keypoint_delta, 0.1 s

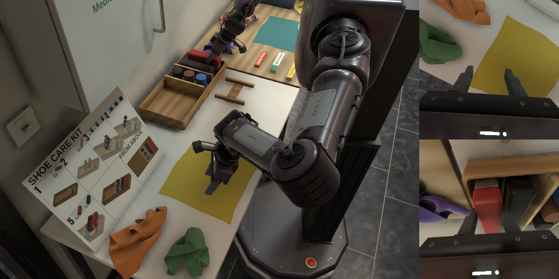R 7 943 1339, -45 87 21, -41 1 -91, 43. L 0 887 634, -34 94 0, 2 0 100, 59. Base. Camera 1781, 0 74 67, 100 0 0

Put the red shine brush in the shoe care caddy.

R500503500497500494504500509 L499500500501501500501501500 B500500500
